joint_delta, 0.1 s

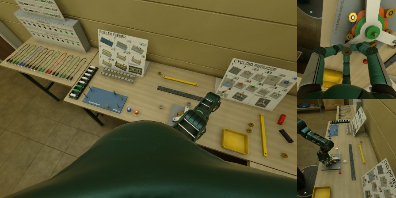R joints 50 39 34 -12 -111 -17, 331 -328 71, 0 -1 -100, 84 -54 0, 22, tips 0 -18 151, 17 10 151, -17 10 151. Torso joints 825. Base. Camera 94 -6 902, 48 -4 -88, -8 -100 0

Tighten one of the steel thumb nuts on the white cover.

R542512479668499746486t500525485i467482476m532484477 B500500500
